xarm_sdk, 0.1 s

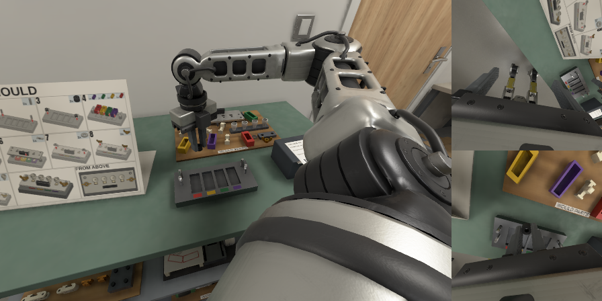R 389 -340 96, 0 -1 -100, -16 -99 1, 18. L 435 41 305, 0 0 -100, 0 -100 0, 110. Base. Head -53 40. Camera 91 -68 403, 46 -62 -64, -80 -60 0
right.set_servo_cartesian([389.3, -339.6, 96.3, 179.6, -0.1, -9.2])
right.set_gripper_position(141)
left.set_servo_cartesian([434.5, 41.1, 304.6, 180.0, 0.0, 0.1])
left.set_gripper_position(850)
base.move(0.0, 0.0, 0.0)
head.move(-53.4, 39.8)

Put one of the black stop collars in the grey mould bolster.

right.set_servo_cartesian([380.4, -284.1, 94.3, 180.0, 0.1, -9.2])
right.set_gripper_position(68)
left.set_servo_cartesian([434.5, 41.1, 304.6, 180.0, -0.1, 0.1])
base.move(-0.2, 0.0, 0.0)
